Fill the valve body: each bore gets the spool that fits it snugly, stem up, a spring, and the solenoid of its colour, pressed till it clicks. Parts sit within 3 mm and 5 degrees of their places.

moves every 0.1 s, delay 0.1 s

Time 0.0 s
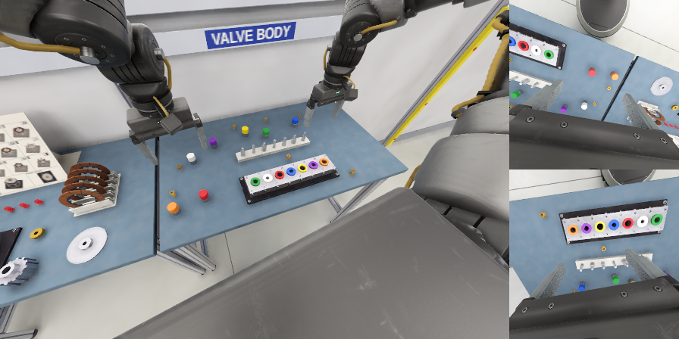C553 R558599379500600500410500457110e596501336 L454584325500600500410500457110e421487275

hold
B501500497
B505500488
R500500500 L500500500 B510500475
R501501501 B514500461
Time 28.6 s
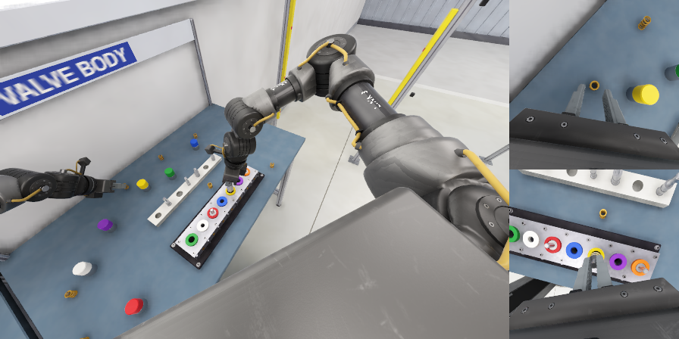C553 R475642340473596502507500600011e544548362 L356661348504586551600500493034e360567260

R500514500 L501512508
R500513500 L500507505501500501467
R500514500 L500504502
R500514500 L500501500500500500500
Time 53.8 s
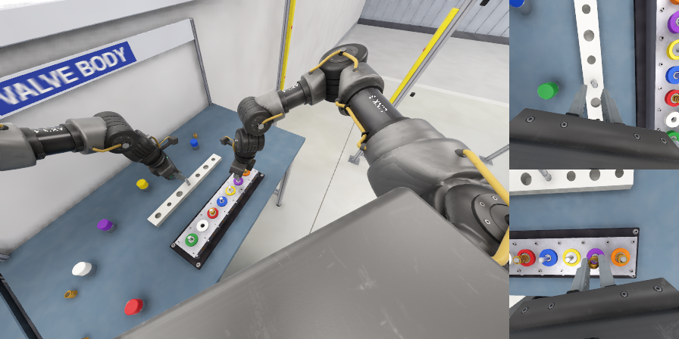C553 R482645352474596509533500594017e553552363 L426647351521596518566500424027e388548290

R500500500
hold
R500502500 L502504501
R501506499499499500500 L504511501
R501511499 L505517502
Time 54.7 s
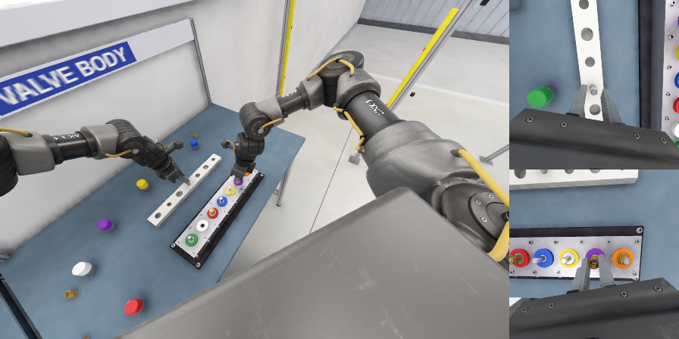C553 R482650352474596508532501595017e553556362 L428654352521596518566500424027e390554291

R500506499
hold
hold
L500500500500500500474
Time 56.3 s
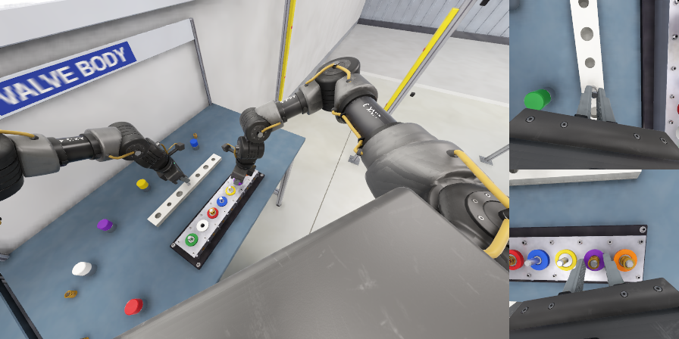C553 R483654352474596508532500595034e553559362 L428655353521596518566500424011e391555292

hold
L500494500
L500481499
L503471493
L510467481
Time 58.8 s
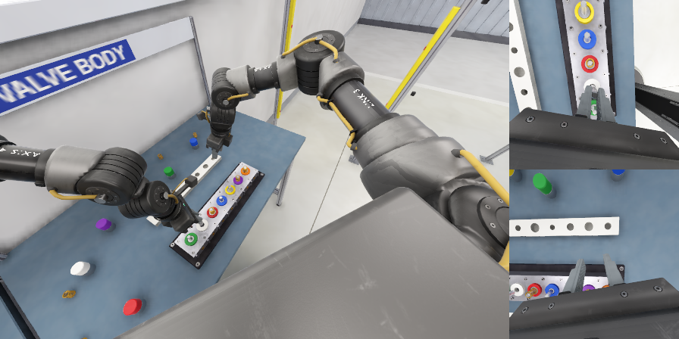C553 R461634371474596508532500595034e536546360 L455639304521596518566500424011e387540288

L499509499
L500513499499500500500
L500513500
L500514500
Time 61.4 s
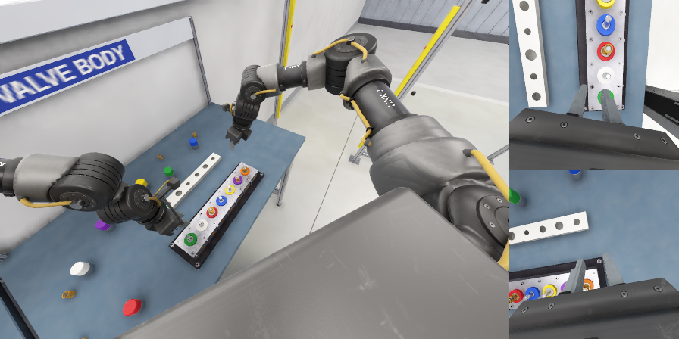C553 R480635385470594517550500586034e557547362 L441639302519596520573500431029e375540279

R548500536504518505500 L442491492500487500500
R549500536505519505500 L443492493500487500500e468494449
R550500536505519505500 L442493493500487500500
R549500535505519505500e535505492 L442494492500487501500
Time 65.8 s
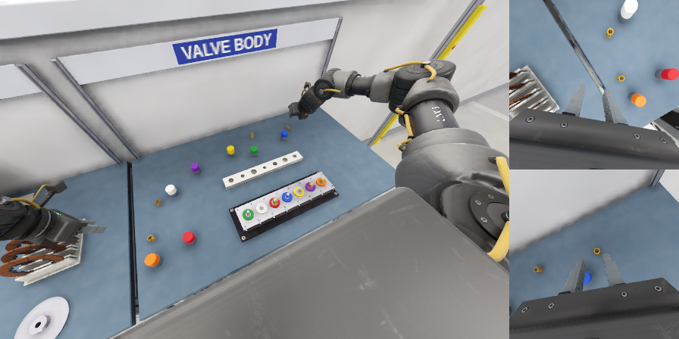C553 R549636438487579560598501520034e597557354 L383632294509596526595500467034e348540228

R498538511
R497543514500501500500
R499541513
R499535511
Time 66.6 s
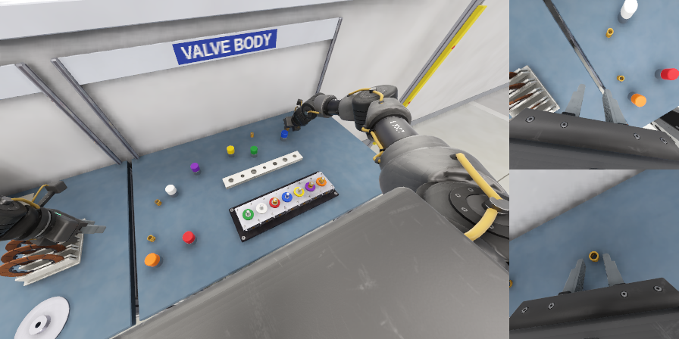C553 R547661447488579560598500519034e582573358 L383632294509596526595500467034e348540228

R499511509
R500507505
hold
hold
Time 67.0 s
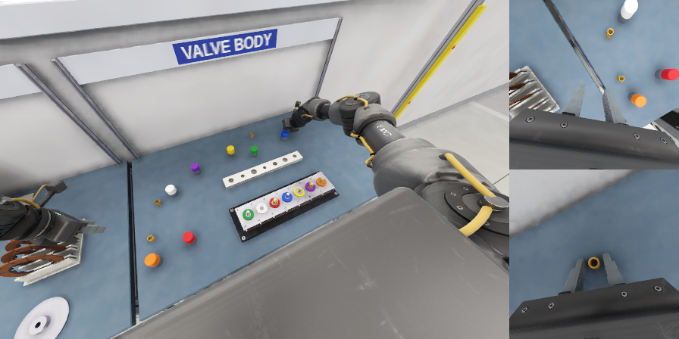C553 R547665450488579560598500519034e576578358 L383632294509596526595500467034e348540228

hold
R499500501500500500467
hold
R500500500
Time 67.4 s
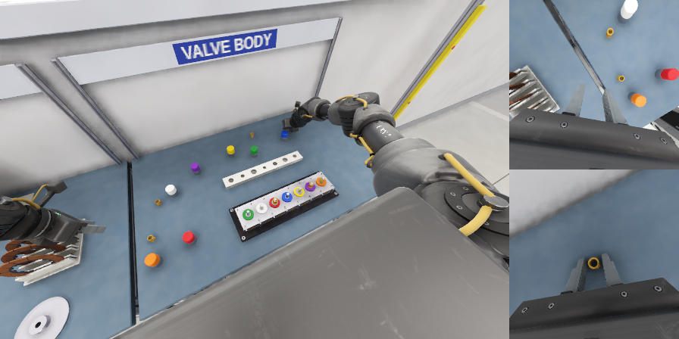C553 R547665450488579560598500519022e575578358 L383632294509596526595500467034e348540228

hold
hold
hold
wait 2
R500487500 L505505509501500500500
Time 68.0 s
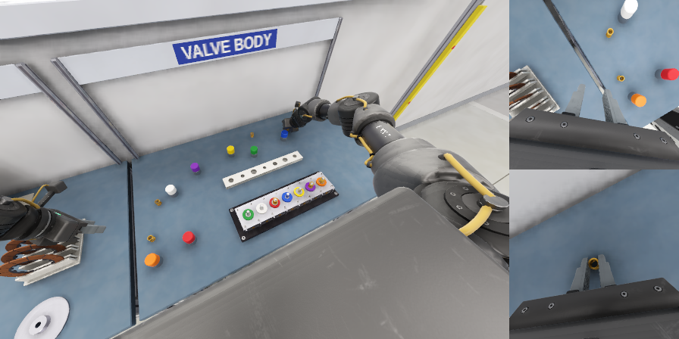C553 R547665450488579560598500519017e575578358 L383632294509596526595500467034e348540228

R500474498 L511510520502500499500
R499465486500494500500 L517517532503500499500
R499467471500487500500 L520521539504500498500
R499472457500482500500e554469486 L523525543505500498500
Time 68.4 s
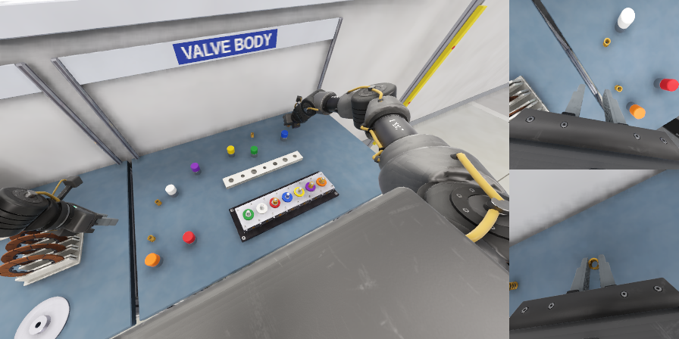C553 R547655447486579560597500523017e581572358 L388637303510595528595500467034e350543235

R499478450499480500500 L523526544506500498500
R498484447499480500500 L522528542506500498500e515523538
R497487448499479500500 L520529539506500499500e515523534
R497490450499479501500 L515529531505500499500e512522525
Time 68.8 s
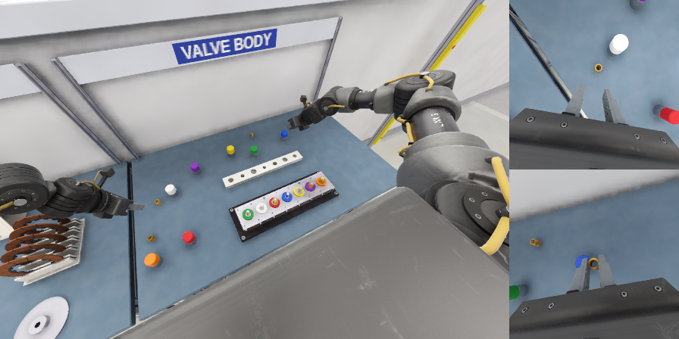C553 R546646428471579554588499548017e602561352 L396648320512593535595500467034e355551251

R498492452499479501500 L510525520
R498493451500479500500 L505517510
R498493452500479500500 L502509503
R498494453500479500500 L500503500
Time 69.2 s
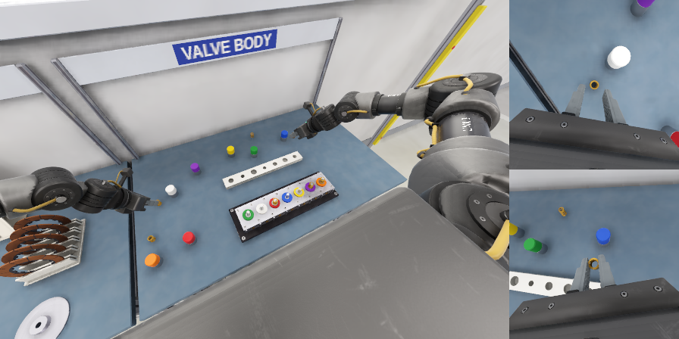C553 R545643409457579544571499570017e615558343 L400657328513592537594500467034e359559260

R498494454499479500500 L499501500501500500500
R498495454499479500500 L499500500
R498496454499479501500
R498497453499479501500
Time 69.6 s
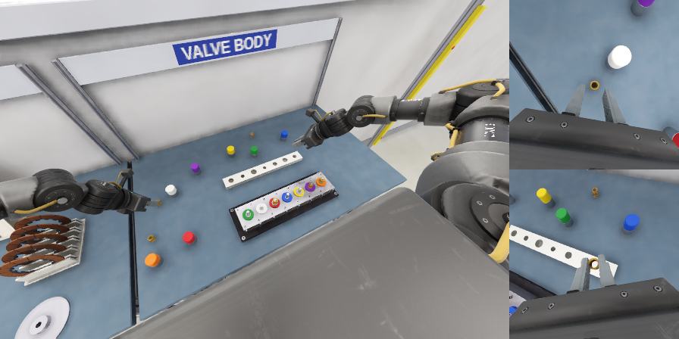C553 R545641391447579530549499587017e624557335 L400658328513591538594500467034e359560260

R498497452500479500500
R498497451500479500500
R498498450499479500500
R499498449499479500500
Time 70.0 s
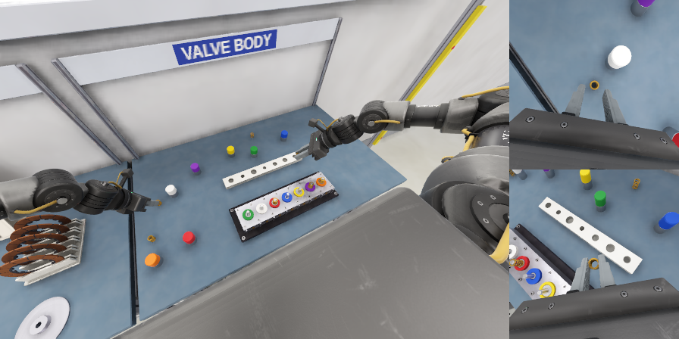C553 R544640369440579512519500598017e632557327 L400657328513591538594500467034e359560260

R499499447499480500500
R499501446500480500500
R498503445500481500500
R499506454499484500500
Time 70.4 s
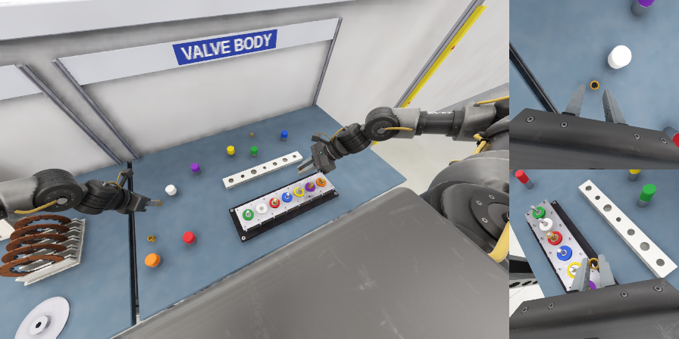C553 R544640351439579498495499600017e635558323 L400657328513591538594500467034e359560260

R499509465499488500500
R499509481
R499507493
hold
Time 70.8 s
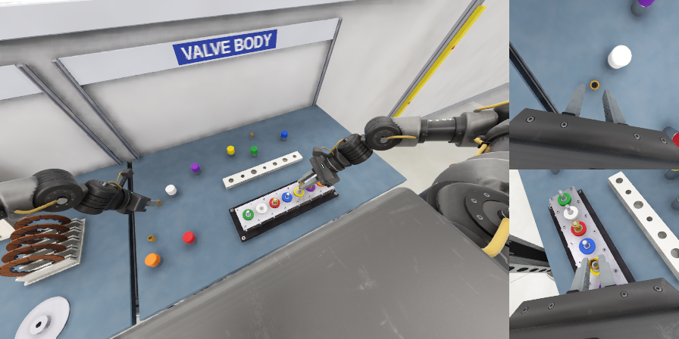C553 R544643339440579489482500598017e636559322 L400657328513591538594500467034e359560260

R501501500500500500500
hold
hold
hold
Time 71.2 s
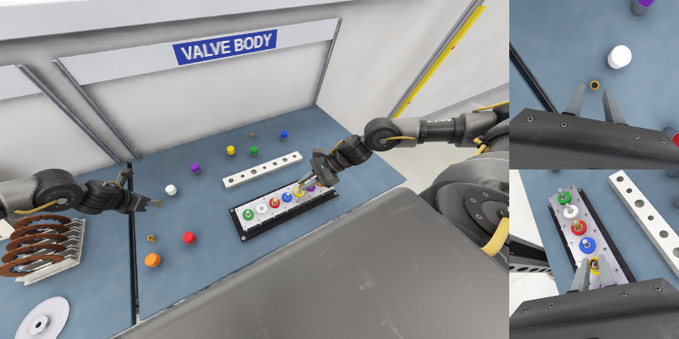C553 R544643339440579489482500598017e636559322 L400657328513591538594500467034e359560260

R500504500 L502507503
R500508499500499500500 L503514506
R500513499 L504518507500501499500
R500515500 L503516507
R500516500 L502512505500500500500
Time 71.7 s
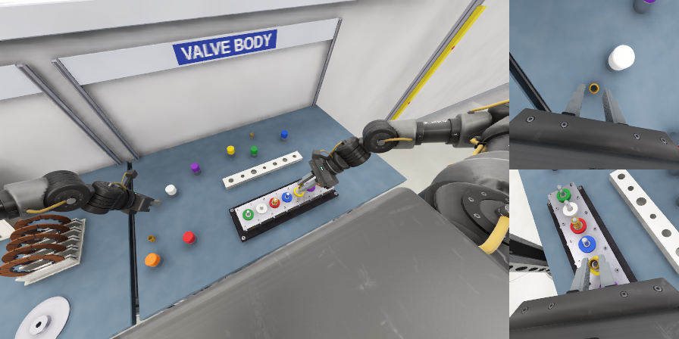C553 R544646338440579488481500598017e635560323 L401662330514591538594500467034e360563262

R500514500 L501508504
R500509499
hold
hold
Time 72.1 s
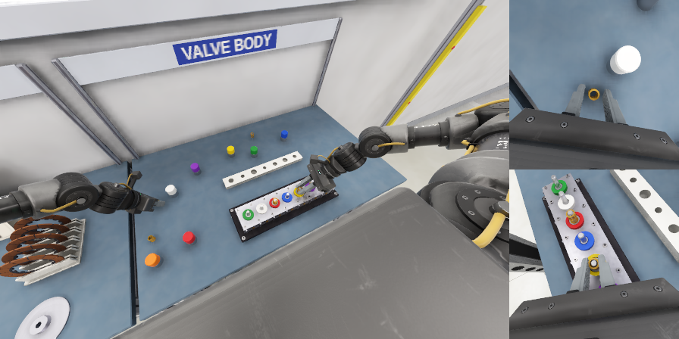C553 R544652338440579488481500598017e633561325 L402666331514591538594500467034e362566263

L500500499500500500467
R500500500
L500500500
hold
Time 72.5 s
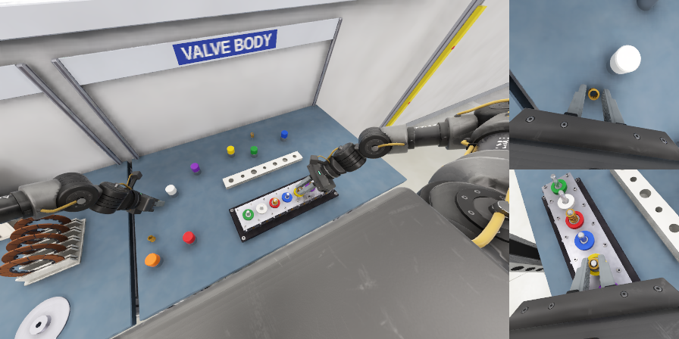C553 R544652338440579488481500598017e633561325 L402666331514591538594500467022e362566263

hold
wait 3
R500500500500500500516
hold
hold
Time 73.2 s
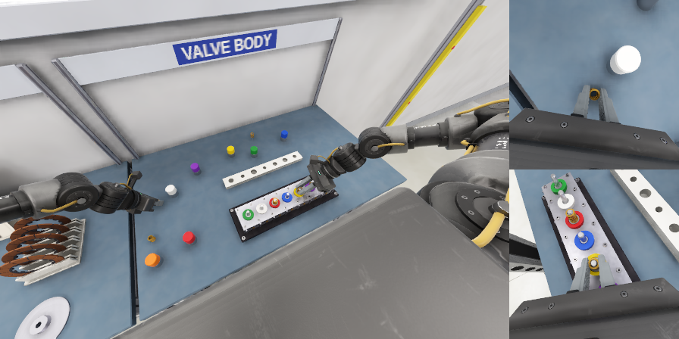C553 R544652338440579488481500598025e633561325 L402666331514591538594500467018e362566263

hold
R500494500 L500493500
R500483500 L500481500
R495476509500504500500 L509472499500502500500
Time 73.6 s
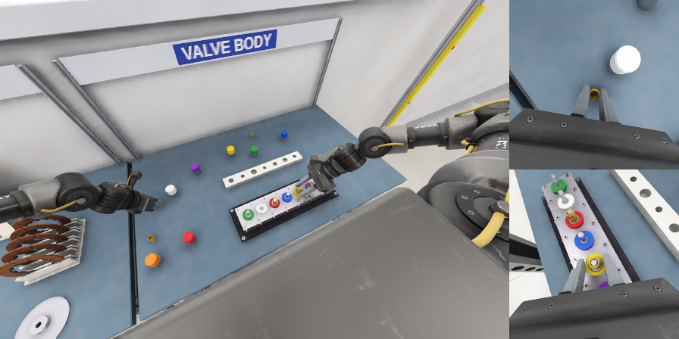C553 R544651338440579488481500598033e633561325 L402665331514591538594500467018e362565263

R487477526500510500500 L525470496500505500500
R479485542500515500500 L540474495500508500500
R474492552500518500500e479497526 L550479496500510500500e515486522
R473499554500520500500e476498529 L556484496499511500500e520487526
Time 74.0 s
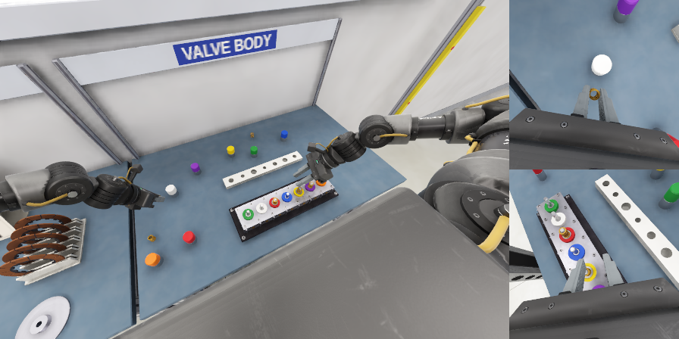C553 R539643348439579495492500600033e632559327 L410654331516591538592500461018e362559266

R474501553500521500500e474499528 L558487494499512500500e524490529
R476503549500521500500 L559487493500513500500e526492530
R477503546501521500500 L559488492500514500500e528494529
R478504545501521500500 L558490493500514500500e531496530
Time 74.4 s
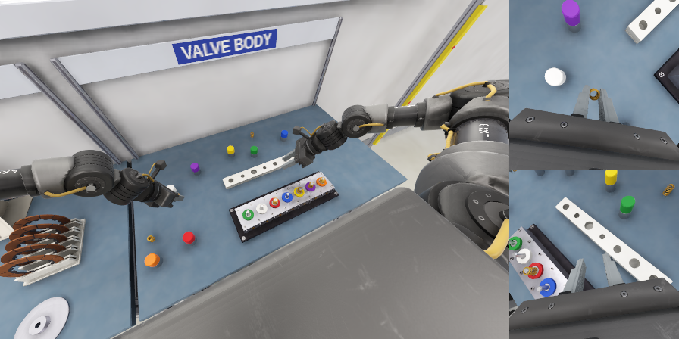C553 R529643368440579511520501598033e622559338 L433648328521591534585500447018e371554276

R478504546501521500500 L559490494500514499500e534496530
R478506545500521500500 L558492494500513499500e537495529
R478506545500521500500 L558491494500513499500
R478506545501521500500 L559492493500514500500
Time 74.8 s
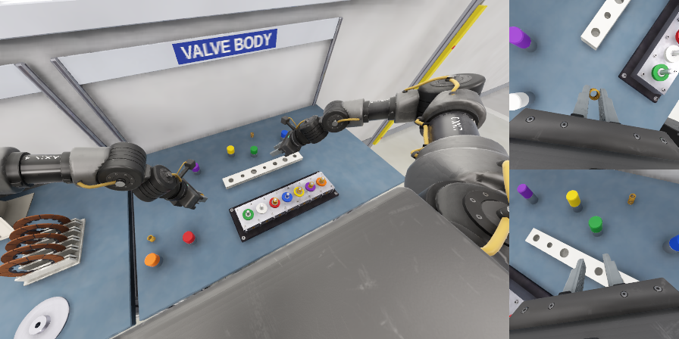C553 R520644386445579528547501588033e610560347 L456644326528591530573500432018e384552288

R478507546501521499500 L559493493500514500500
R478509547501521499500 L558495493500513500500
R476510549501521500500 L558495493500512499500
R476512549500521500500 L557497494500512500500
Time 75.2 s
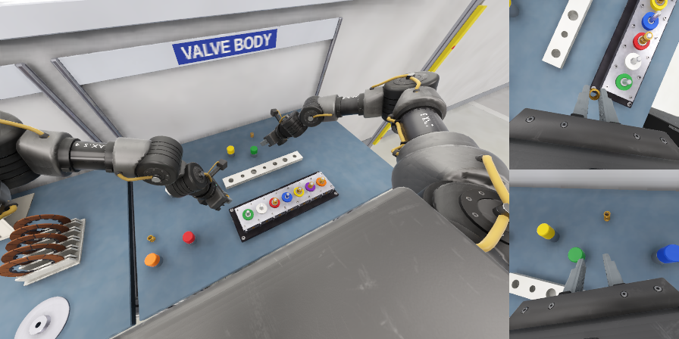C553 R510647405456579543570500572033e593563355 L480641324533591524559500419018e401551298

R475513549500520499500e440510515 L556498494500511500500
R478514544500517499500 L550501494500509500500
R482516535501514499500 L540505495500507499500
R490515522501509500500 L525507497500504499500e525504505
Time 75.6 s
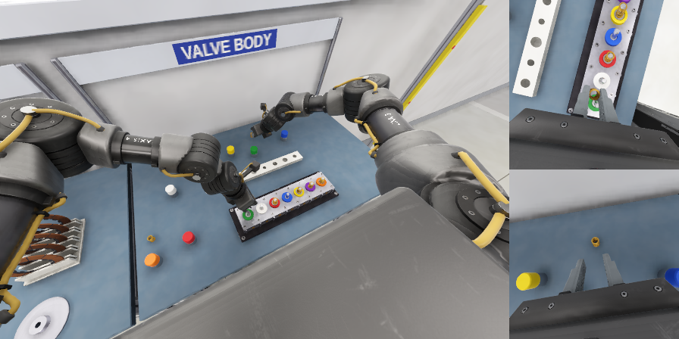C553 R500652424468579552586501551033e571567361 L502641321536592518547500411018e420552304

R495510510 L512506498e513503503
R500506502 L503504499
hold
R501501500500501499500
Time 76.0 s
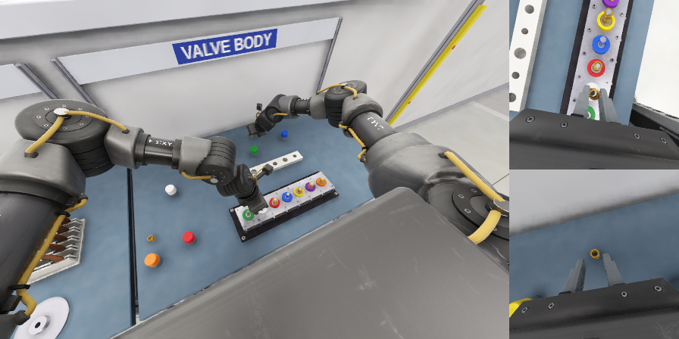C553 R498656429473579555590501544033e563572361 L509643321537591517543499410018e427554305

R500500500 L499500500
R499500500500500500500
hold
hold
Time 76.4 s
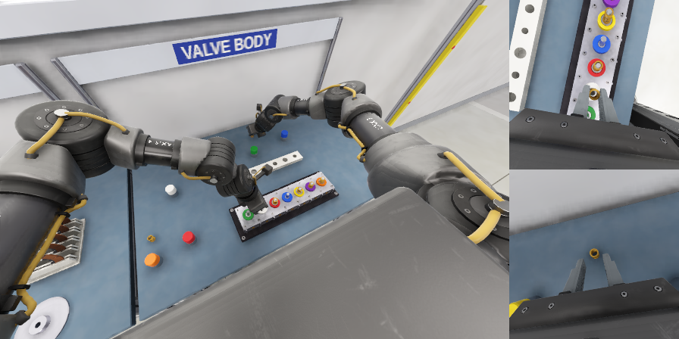C553 R498657430473579555590500543033e563572361 L508643321537591517543499410018e426554305

R498507505 L499504500500500501500
R496514510 L498508500
R494518512 L498513500501500501500
R494516512 L499515500
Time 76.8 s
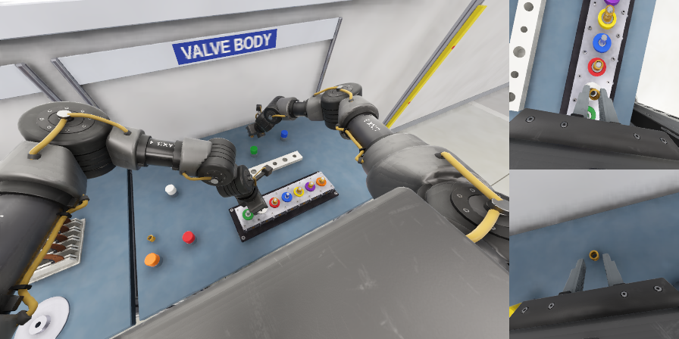C553 R497660432473579555590500544033e558575361 L508645321536592517543500410018e427556305

R495512508 L500516500
R498508505 L500515500
R499503503 L500509500
hold
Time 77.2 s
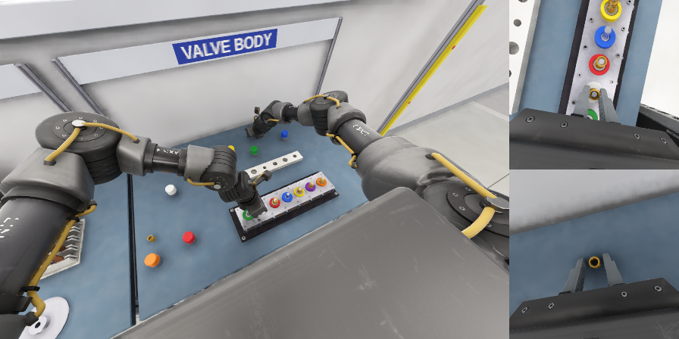C553 R495664435473579555590500544033e554578360 L508651321536592518543501410018e427559305

hold
R500500499500501500467
hold
hold
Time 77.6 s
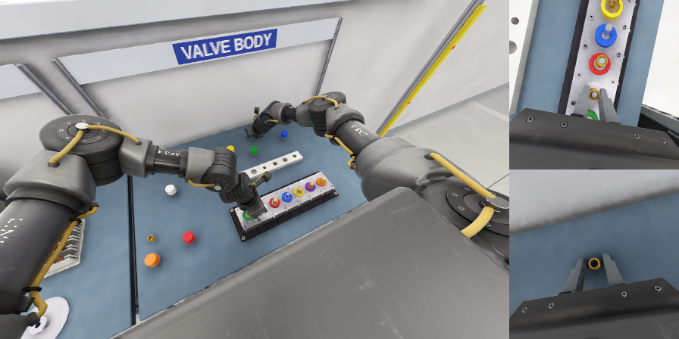C553 R495665435473579555590500543033e553579359 L508652321536592518543501410018e427560305

hold
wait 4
L500500499500500500516
hold
hold
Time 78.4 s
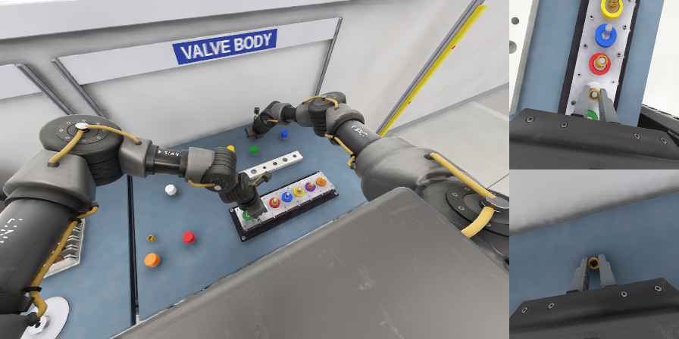C553 R495665435474579555590500543018e553579360 L508652321536592518543501410018e427560305

L500500500
hold
hold
R500493500 L500494500
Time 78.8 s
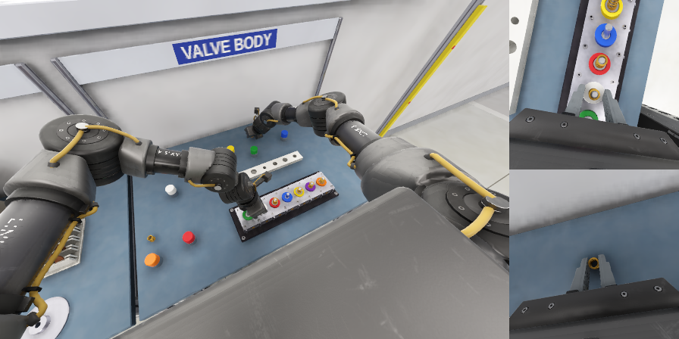C553 R495665435474579555590500543018e553579359 L508652321536592518543501410034e427560305

R500481500 L500483500
R503471492500497500500 L490476497
R508470477500492500500 L474478493499499501500
R513474462500487500500 L458485489499498501500
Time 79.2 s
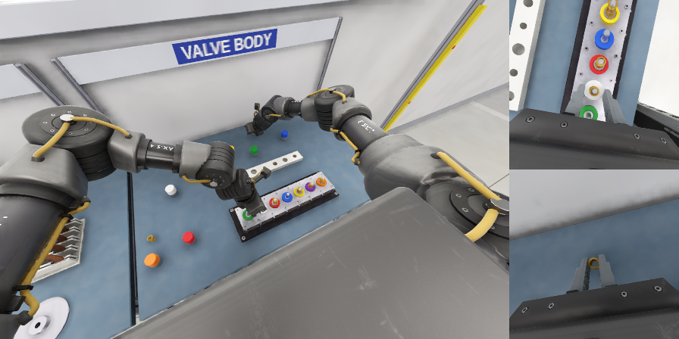C553 R496657433472579555589500545018e557574360 L505645320536592518544501410034e426556305

R516479452500484500500 L449492486499497501500
R518484448499482500500 L444498485499496502500
R518487447499481500500e550483490 L443501485499496502500e453492483
R517489448499480500500 L443503485499496502500
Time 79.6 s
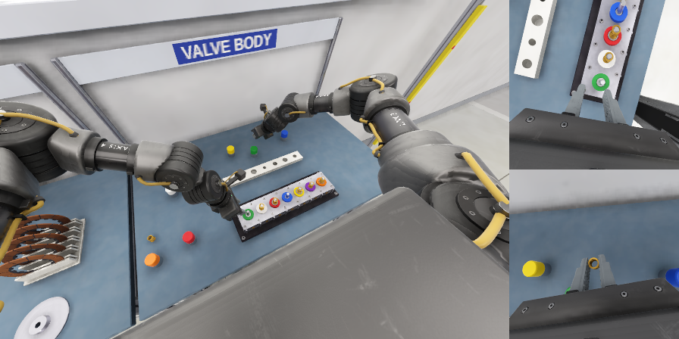C553 R502649415461579548578500563018e578566360 L485642315533593518548500412034e409552301

R517490449499480500500 L444504485498496502500
R517491450499480500500 L443505485498495503500
R516491451500480500500 L444505486498495503500
R516493451500480500500 L444506485499495502500
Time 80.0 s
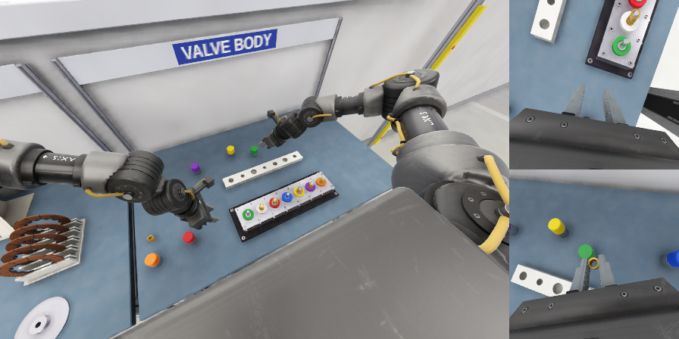C553 R509645396450579536558500581018e595562355 L463644309529594519553500415034e390550292

R516494451499480500500 L444507485499496502500e458499466
R516494452499480500500 L445508485498496502500
R517494451499480500500e528494482 L445508486498496502500
R517494451500480500500e526493482 L445509485498496502500
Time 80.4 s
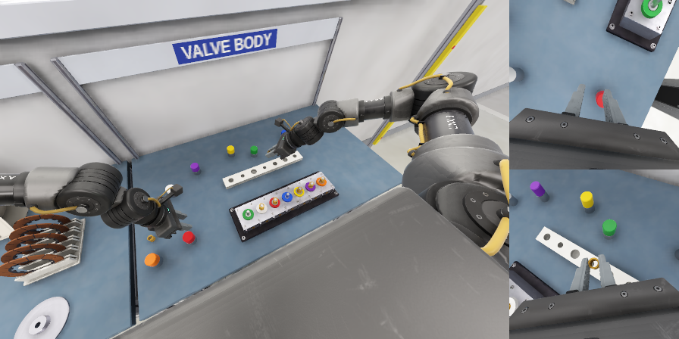C553 R516642377443579522535499594018e609560348 L441647303526595518558500419034e373550278

R517495449500480500500 L445510485499496502500
R518496448499480500500 L446511486499496502500
R519497446499481500500 L448513486499496502500
R519497445499481500500 L454514488499497502500
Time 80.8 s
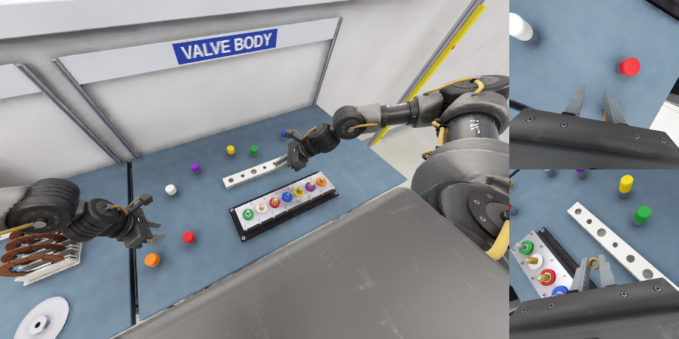C553 R523640357439579506509499600018e619558340 L419651297523596518562500422034e359552260

R519499445499482500500 L464515490499497501500
R517503452499485500500 L477514494
R514507462499488500500 L490510497e496513489
R509508475499492500500e505502494 L497505500
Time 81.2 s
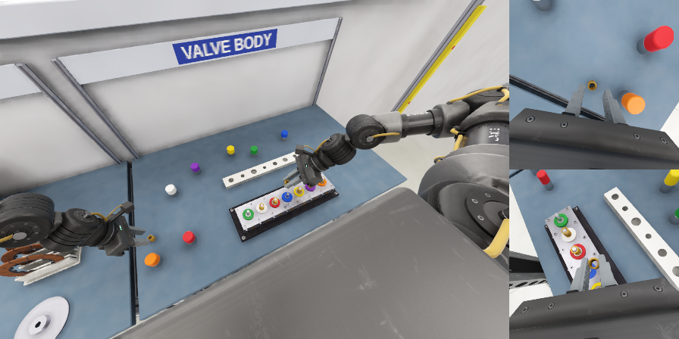C553 R530640337439579492487500599018e627559333 L407656293521596518565500424034e353555248

R505507488e500500499 L500502501
R501504497500499500500
R500503500
hold
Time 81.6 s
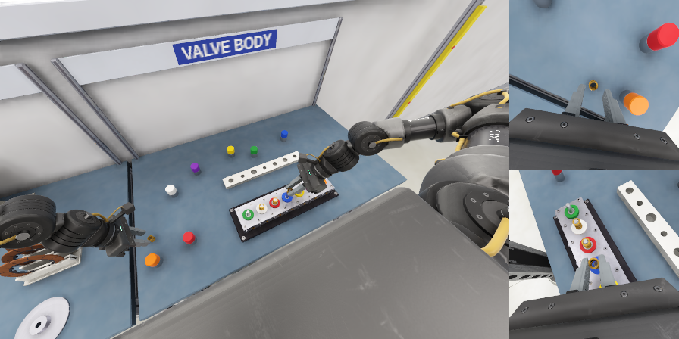C553 R532643332440579489482500598018e629560331 L406658293521596518565500424034e352558246

hold
R499504500 L501507502
R498508501 L503514504
R498513501 L504518504
R499515501 L503516504
